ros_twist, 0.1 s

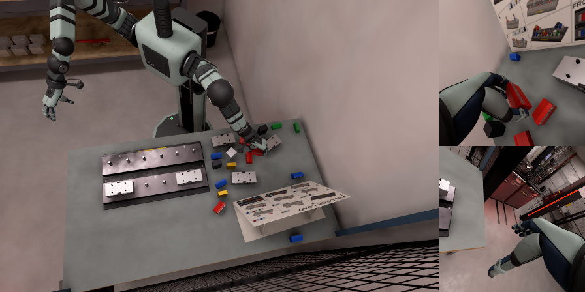R 539 -158 1178, 0 0 -100, 100 0 0, 81, tips 13 -10 103, 18 89 104, 3 90 105, -11 90 102. L 121 582 983, 1 0 -100, 43 -90 0, 50, tips 12 -9 105, 18 -71 105, 3 -72 105, -11 -64 102. Base. Camera 689 636 2129, -38 -17 -91, -56 82 8

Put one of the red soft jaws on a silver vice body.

right_twist: {linear: {x: 0.000, y: 0.000, z: 0.000}, angular: {x: 0.00, y: 0.00, z: 0.00}}
right_gripper: {position: 0.081}
right_thumb: {thumb_x: 0.000, thumb_y: 0.000, thumb_z: 0.000}
right_index: {index_x: 0.000, index_y: 0.000, index_z: 0.000}
right_middle: {middle_x: 0.000, middle_y: 0.000, middle_z: 0.000}
right_ring: {ring_x: 0.000, ring_y: 0.000, ring_z: 0.000}
left_twist: {linear: {x: 0.199, y: -0.104, z: 0.014}, angular: {x: 0.00, y: 0.03, z: -0.83}}
left_gripper: {position: 0.035}
left_thumb: {thumb_x: -0.010, thumb_y: 0.051, thumb_z: 0.030}
left_index: {index_x: 0.001, index_y: -0.030, index_z: 0.010}
left_middle: {middle_x: 0.001, middle_y: -0.030, middle_z: 0.010}
left_ring: {ring_x: 0.000, ring_y: 0.000, ring_z: 0.000}
cmd_vel: {linear: {x: 0.000, y: 0.000}, angular: {z: 0.00}}
